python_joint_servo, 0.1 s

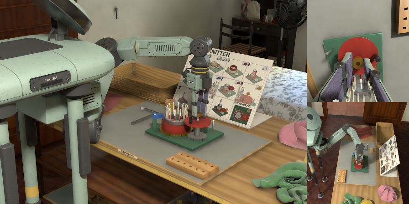R joints -39 116 76 103 61 97 -152, 653 -148 137, 0 0 -100, -99 13 0, 22. Torso joints 580. Base. Camera -648 -1124 763, 69 64 -34, 68 -73 1
arm.servo_j([-0.678, 2.027, 1.325, 1.795, 1.068, 1.685, -2.645])
arm.gripper.move(0.022)
torso.move(0.580)
base.move(0.000, 0.000, 0.000)

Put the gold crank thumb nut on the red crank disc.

arm.servo_j([-0.679, 2.022, 1.332, 1.804, 1.075, 1.676, -2.647])
arm.gripper.move(0.000)
